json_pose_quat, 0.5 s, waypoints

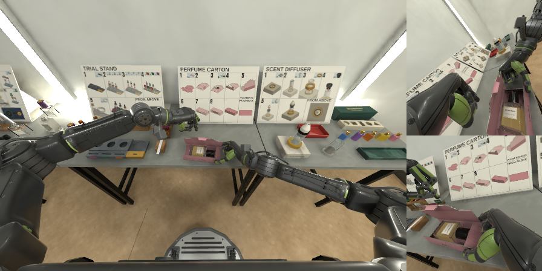R 456 -67 25, 10 78 -61, 99 -13 0, 43, tips 16 8 125, 16 87 127, 7 45 63, -10 43 56, -22 42 51. L 516 31 127, 19 -37 -91, -43 80 -42, 0, tips 21 -44 80, 17 -48 125, 6 -43 75, -10 -40 66, -22 -39 60. Base. Camera 100 0 537, 68 0 -74, 0 -100 0
{"right": {"position": [0.456, -0.067, 0.025], "rotation": [0.290, -0.674, -0.593, -0.331], "gripper": 0.043, "thumb": [0.016, 0.008, 0.125], "index": [0.016, 0.087, 0.127], "middle": [0.007, 0.045, 0.063], "ring": [-0.010, 0.043, 0.056], "little": [-0.022, 0.042, 0.051]}, "left": {"position": [0.516, 0.031, 0.127], "rotation": [0.050, -0.236, 0.948, -0.208], "gripper": 0.000, "thumb": [0.021, -0.044, 0.080], "index": [0.017, -0.048, 0.125], "middle": [0.006, -0.043, 0.075], "ring": [-0.010, -0.040, 0.066], "little": [-0.022, -0.039, 0.060]}, "base": [0.000, 0.000, 0.000]}

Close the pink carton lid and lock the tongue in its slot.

{"right": {"position": [0.457, -0.068, 0.023], "rotation": [0.288, -0.675, -0.593, -0.331], "gripper": 0.028, "thumb": [0.013, 0.019, 0.125], "index": [0.016, 0.079, 0.127], "little": [-0.021, 0.041, 0.051]}, "left": {"position": [0.493, 0.027, 0.128], "rotation": [0.092, -0.221, 0.949, -0.207], "index": [0.017, -0.049, 0.125]}, "base": [0.000, 0.000, -0.001]}
